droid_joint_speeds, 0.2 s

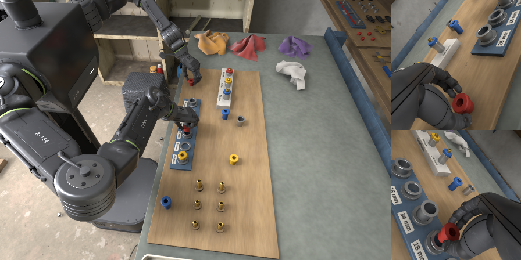R joints 84 37 -102 125 39 -64 74, 450 -24 937, 4 3 -100, 88 47 5, 23, tips 12 22 104, 20 58 105, 5 57 105, -9 35 47, -18 35 43. L joints 96 83 -124 127 51 -31 33, 426 275 900, 5 -2 -100, -87 48 -5, 34, tips 13 -16 104, 19 -63 106, 5 -62 105, -8 -34 55, -18 -32 50. Torso joints 739. Base. Camera 554 -509 1539, -9 61 -79, 99 12 -2

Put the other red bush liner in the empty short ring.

[-0.04, 0.00, -0.02, -0.02, -0.05, 0.03, 0.00, 0.90, 0.000, 0.000, 0.000, 0.000, 0.000, 0.000, 0.000, 0.000, 0.000, 0.000, 0.000, 0.000, 0.000, 0.000, 0.000, 0.00, 0.00, 0.00, 0.00, 0.00, 0.00, 0.00, 0.58, 0.000, 0.000, 0.000, 0.000, 0.000, 0.000, 0.000, 0.000, 0.000, 0.000, 0.000, 0.000, 0.000, 0.000, 0.000, 0.000, 0.000, 0.000, 0.00]
